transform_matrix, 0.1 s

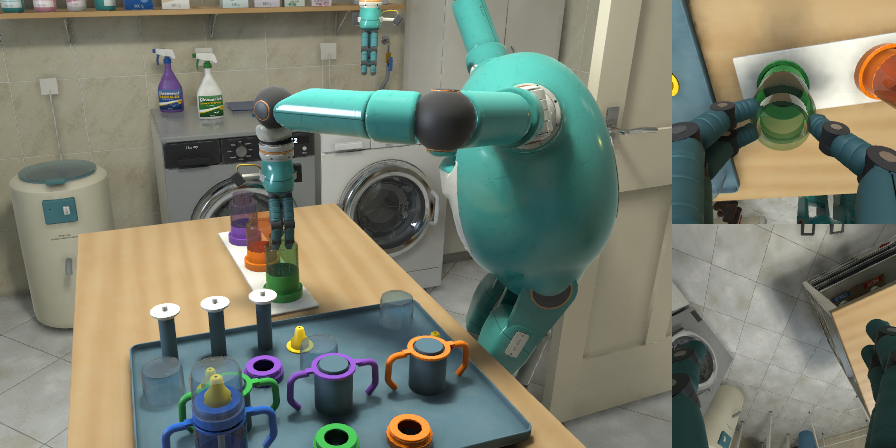R 336 -284 338, 0 0 -100, 0 100 0, 126, tips 0 -75 146, 12 74 147, -12 74 147. L 478 386 127, -1 1 -100, 26 -97 -1, 37, tips 0 27 145, 12 -27 146, -12 -27 146. Base. Camera 300 1451 580, 7 -93 -37, -100 -7 0
right matrix: -1.000 0.000 0.003 0.336 0.000 1.000 0.001 -0.284 -0.003 0.001 -1.000 0.338; gripper: 0.126; thumb: 0.000 -0.075 0.146; index: 0.012 0.074 0.147; middle: -0.012 0.074 0.147
left matrix: 0.966 0.258 -0.009 0.478 0.258 -0.966 0.005 0.386 -0.008 -0.007 -1.000 0.127; gripper: 0.037; thumb: 0.000 0.027 0.145; index: 0.012 -0.027 0.146; middle: -0.012 -0.027 0.146
base: 0.000 0.000 0.000

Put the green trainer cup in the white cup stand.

left matrix: 0.966 0.258 -0.009 0.478 0.258 -0.966 0.005 0.386 -0.008 -0.007 -1.000 0.121; gripper: 0.022; thumb: 0.000 0.014 0.141; index: 0.012 -0.016 0.143; middle: -0.012 -0.016 0.143
